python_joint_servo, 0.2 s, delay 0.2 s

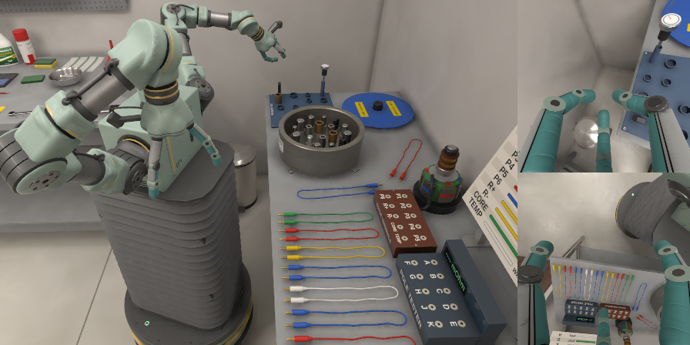R joints 166 50 -118 97 -112 162 65, 290 -318 1233, 0 0 -100, 0 100 0, 142, tips 0 -82 147, 71 41 147, -71 41 147. L joints 54 140 -67 110 -105 49 -49, 169 753 1027, 42 55 -72, 88 -46 16, 28, tips 0 22 146, 19 -11 146, -19 -11 147. Torso joints 253. Base. Camera 667 -841 1707, -28 73 -63, 94 34 -2
right.servo_j([2.894, 0.876, -2.060, 1.694, -1.954, 2.827, 1.142])
right.gripper.move(0.142)
right.move_thumb(0.000, -0.082, 0.147)
right.move_index(0.071, 0.041, 0.147)
right.move_middle(-0.071, 0.041, 0.147)
left.servo_j([0.944, 2.438, -1.178, 1.918, -1.837, 0.847, -0.859])
left.gripper.move(0.028)
left.move_thumb(0.000, 0.022, 0.146)
left.move_index(0.019, -0.011, 0.146)
left.move_middle(-0.019, -0.011, 0.147)
torso.move(0.253)
base.move(0.000, 0.000, 0.000)

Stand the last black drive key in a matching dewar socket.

right.servo_j([2.886, 0.883, -2.048, 1.704, -1.953, 2.823, 1.155])
left.servo_j([0.743, 2.351, -1.037, 1.758, -1.599, 1.153, -1.020])
left.move_middle(-0.020, -0.012, 0.146)
torso.move(0.255)
